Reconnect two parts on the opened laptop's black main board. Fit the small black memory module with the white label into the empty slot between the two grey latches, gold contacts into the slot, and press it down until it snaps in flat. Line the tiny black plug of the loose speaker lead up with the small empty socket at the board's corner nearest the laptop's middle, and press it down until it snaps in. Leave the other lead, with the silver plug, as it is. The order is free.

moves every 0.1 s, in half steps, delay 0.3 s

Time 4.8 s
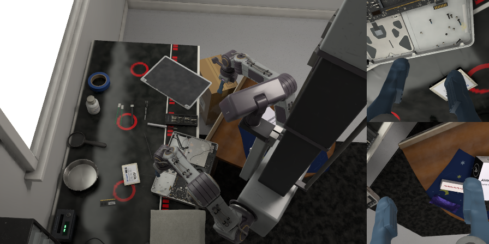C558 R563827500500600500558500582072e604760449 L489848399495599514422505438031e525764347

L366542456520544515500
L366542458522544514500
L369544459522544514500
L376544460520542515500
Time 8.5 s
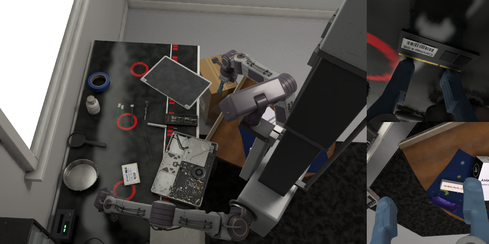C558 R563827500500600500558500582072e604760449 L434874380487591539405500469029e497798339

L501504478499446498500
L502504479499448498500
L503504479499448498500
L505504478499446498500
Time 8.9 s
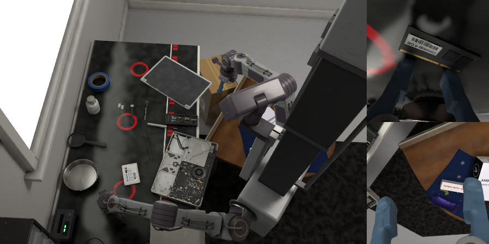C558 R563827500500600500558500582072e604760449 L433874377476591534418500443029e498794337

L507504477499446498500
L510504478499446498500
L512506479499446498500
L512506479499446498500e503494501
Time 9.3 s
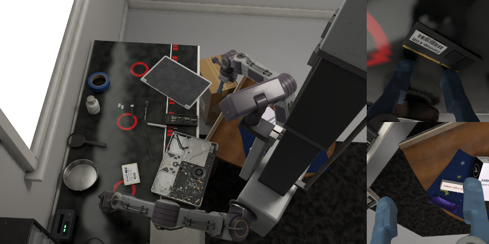C558 R562827500500600500558500582072e604760449 L433873374468591526437500423029e499791337

L513506481499446498500
L516506482499446498500
L518506481499446498500
L519506483499446498500
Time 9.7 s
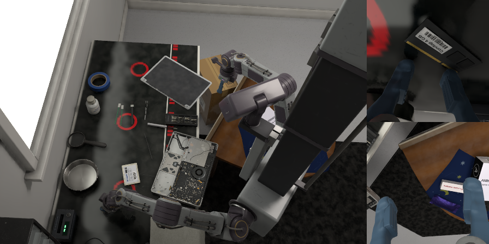C558 R562827500500600500558500582072e604760449 L434873371462591516461500408029e500789338

L522508486499450498500
L525508488502458499500
L532508492501470497500
L538508496
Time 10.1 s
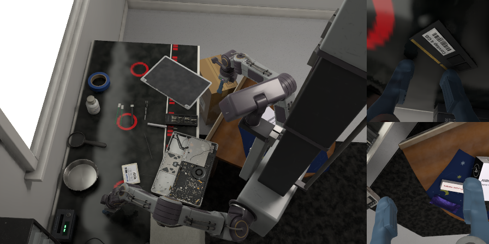C558 R562827500500600500558500582072e604760449 L435873368459591505489500401029e501789340

L542508501
L546508503
L546508503
L546506503
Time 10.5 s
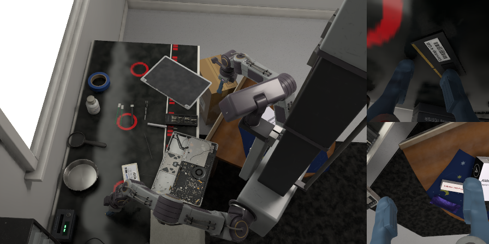C558 R562827500500600500558500582072e604760449 L439873367459591498504500400029e502787340

L546508503501502497500
L546508505501508497500
L545508506501516497500
L545508508501526497500
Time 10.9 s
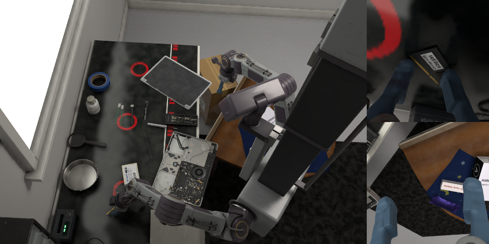C558 R562827500500600500558500582072e604760449 L445873367459591498505500400029e503784338

L543504507500534500500
L543502507500538500500
L544502504500538500500
L541502503501536497500
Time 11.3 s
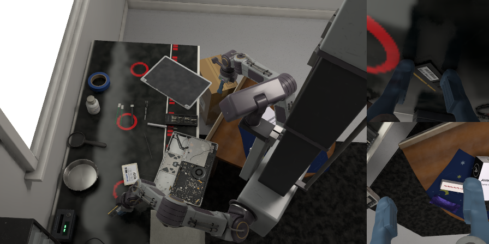C558 R563827500500600500558500582072e604760449 L451874368459591502496500400029e504782335

L531502501501526497500
hold
hold
L504502500500502500500
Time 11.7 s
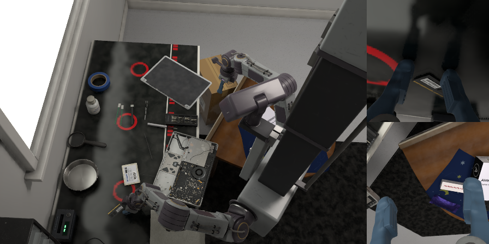C558 R563827500500600500558500582072e604760449 L457874369460591510477500403030e506780331

hold
hold
L492492502
L479482503
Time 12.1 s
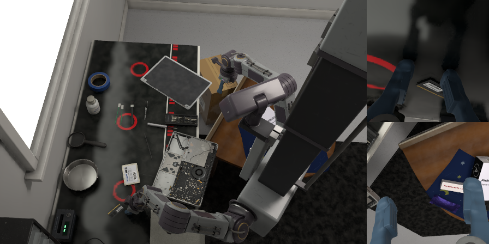C558 R563827500500600500558500582072e604760449 L459874369461591511472500404029e506780330

L458480504
L440482503
L425490504
L418494504
L418498502
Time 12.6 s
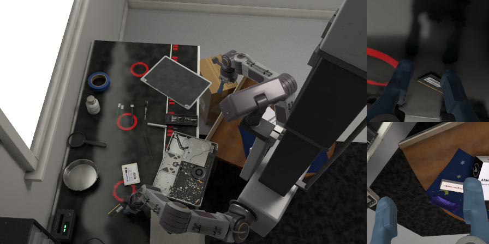C558 R563827500500600500558500582072e604760449 L455872369461591511472500404029e506780331

L422500503
L435506503
L453510504
L471514504
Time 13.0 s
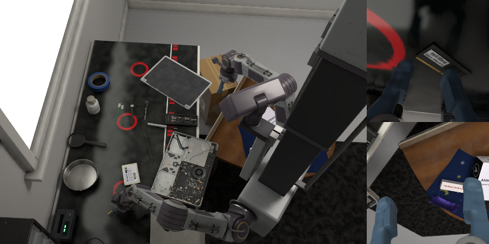C558 R563827500500600500558500582072e604760449 L443871370461592511472500404029e503785335

L486516502
L494516501
L496514502
hold
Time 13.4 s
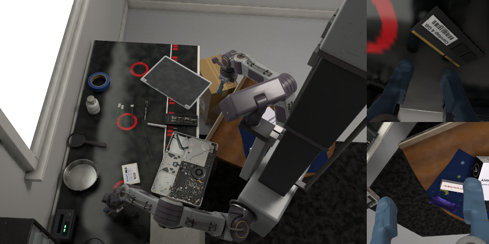C558 R563827500500600500558500582072e604760449 L436872370461591512472500404029e501789338

L500506500
hold
hold
L504506498
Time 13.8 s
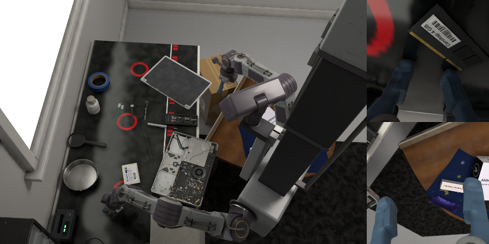C558 R563827500500600500558500582072e604760449 L435874370461591511472500404029e500789338

L508506498
L514506496
L520506495
L525506493
L529506491
L529506491
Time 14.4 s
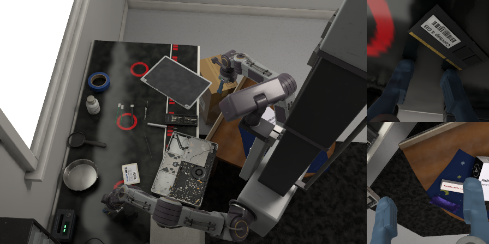C558 R562827500500600500558500582072e604760449 L435874370460591512472500404029e501789337

L529506491
L529506491
L532506492
L532506492
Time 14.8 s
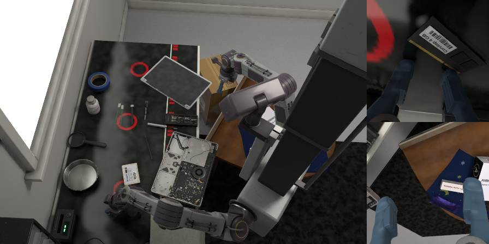C558 R562827500500600500558500582072e604760449 L439874369460591512472500404029e501787336

L532506492
L532506492
L534506493
L534506493
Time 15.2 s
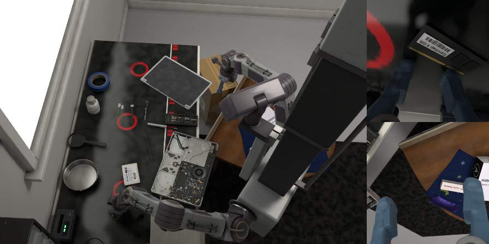C558 R562827500500600500558500582072e604760449 L442874368460591512472500404029e502785334

L535506495
L536506497e505494482
L536506497
L536506497
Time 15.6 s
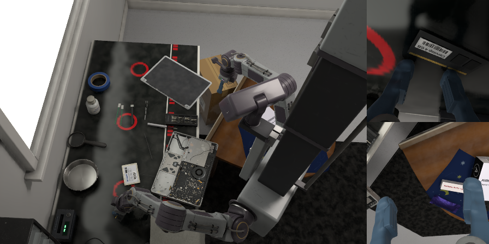C558 R562827500500600500558500582072e604760449 L447874368460591512472500404030e504783332

L538506496
L538506496
L538506496
L536506497
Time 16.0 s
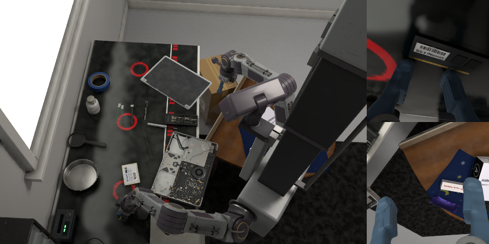C558 R562827500500600500558500582072e604760449 L451874367460591511472500404030e505782330

L536508497
L530508497
hold
hold
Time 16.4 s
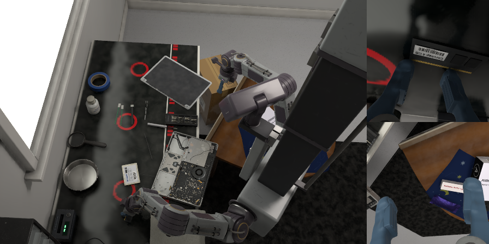C558 R562827500500600500558500582072e604760449 L455873367460591512472500404029e506781328

hold
hold
L506500499
L502490499
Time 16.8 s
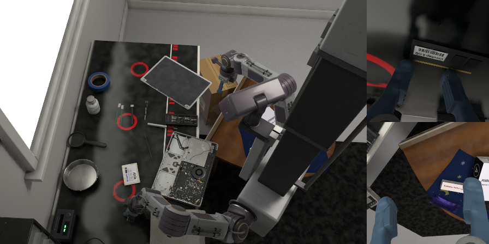C558 R562827500500600500558500582072e604760449 L458873367460591512472500404029e506780328

L498478501
L494466501499498498540
L490458498502492495540
L496460495506484489540
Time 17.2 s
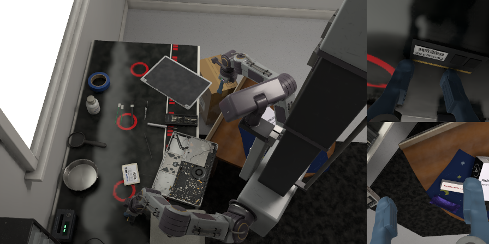C558 R563827500500600500558500582072e604760449 L458873367461591512472500404029e506780328

L499466494510474482540
L502474490513466476537
L504480489514460474500
L506484489515458471500
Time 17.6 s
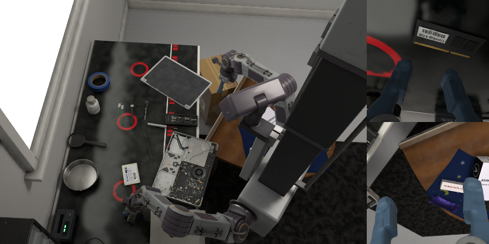C558 R563827500500600500558500582072e604760449 L457867366463592511477503403039e509777326

L505486487515458471500
L505486487515458471500
L505486487515458471500
L506484489515458471500
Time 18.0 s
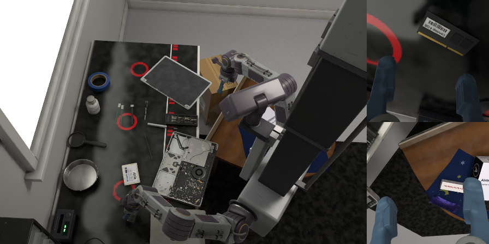C558 R563827500500600500558500582072e604760449 L458864365474596512499512401072e509778323

L504484489516458473500
L504484489516458473500
L504484489515458471500
L506484489515458471500
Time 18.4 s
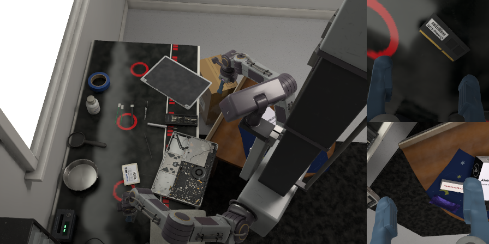C558 R563827500500600500558500582072e604760449 L459861363486598516523519405072e508779320

L506486489515458471500
L506486489515458471500
L504484489515458471500
L504484489515458471500
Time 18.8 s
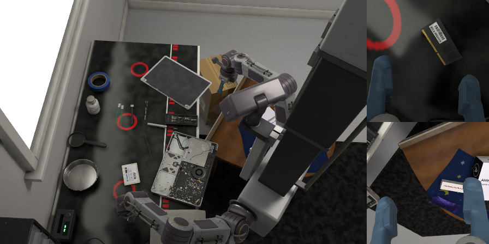C558 R563827500500600500558500582072e604760449 L459859361496597522547521414072e508781317

L504484489515458471500
L504484489515458471500
L504484489516460473500
L504484489516460473500
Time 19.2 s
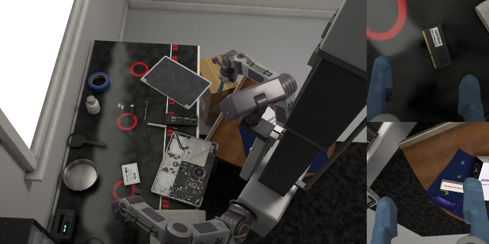C558 R563827500500600500558500582072e604760449 L460856359505595530568519429072e507784313

L504484489516458473500
L504484489515458471500
L502484490515458471500
L502484490515460471500
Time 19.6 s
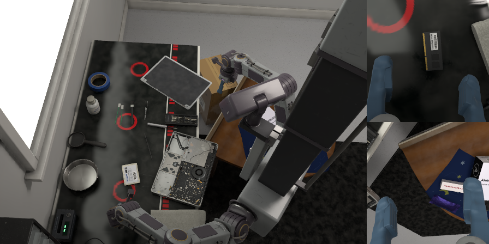C558 R563827500500600500558500582072e604760449 L461854358511591540584513448072e508787308

L501488493512472479500
hold
hold
hold
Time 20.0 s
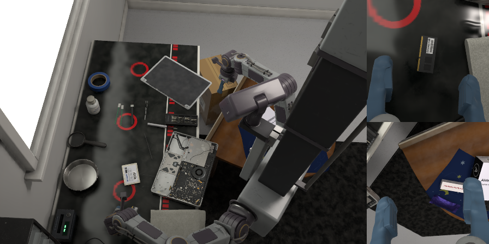C558 R563827500500600500558500582072e604760449 L461851356514585550595503469072e508790304

L500500500500498500500
hold
hold
hold
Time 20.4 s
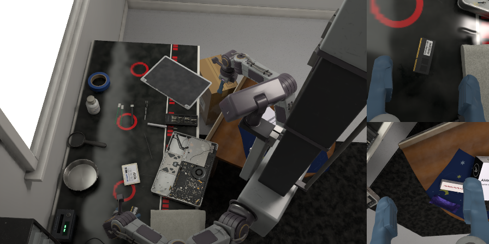C558 R563827500500600500558500582072e604760449 L461851356515584553596500473072e508791303

hold
L500500504 B500500501
L500500509500502500500 B499501503
L499500516 B499502505
L499500522500504500500 B499503508
L498500529500506500500 B499503510
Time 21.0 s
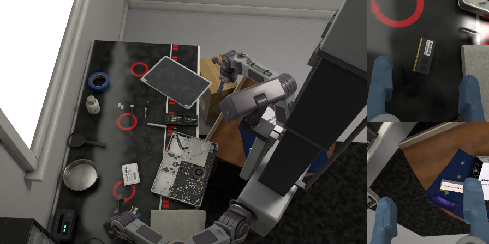C558 R562827500500600500557500582072e604760449 L461851356514584553597500474072e508791302

L498500538500506500500 B498504511
L499500547500506500500 B497504513
L497500552500508500500 B497505515
L498498558500508500500 B497506517
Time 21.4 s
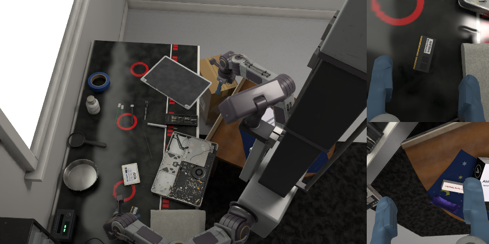C558 R560827498500600500556500583072e602760448 L461851355514584553597500474072e509791302

L496498563500510500500 B496506518
L497500570500510500500 B496506519
L499500575502512499500 B496507521
L497500580503512501500 B496508522
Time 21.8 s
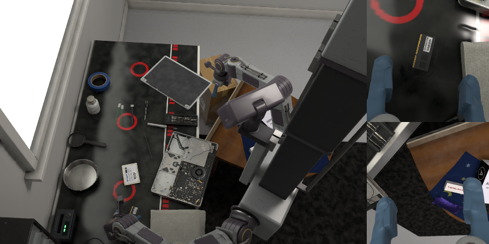C558 R553827493500600500552500586072e598760445 L461851354514584553597500474072e509790300

L495500581501512502500 B496508523
L497500585501512502500 B496508523
L499500589500512500500 B496509524
L500500590500512500500 B496509525
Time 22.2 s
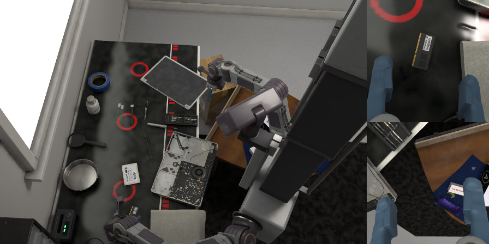C558 R546827486500600500546500589072e593760441 L461851353514584553597500474072e510790299

L500500590500514500500 B496509525
L500500592502514499500 B496509524
L501500594502514499500 B496509524
L500500590501512502500 B497509524
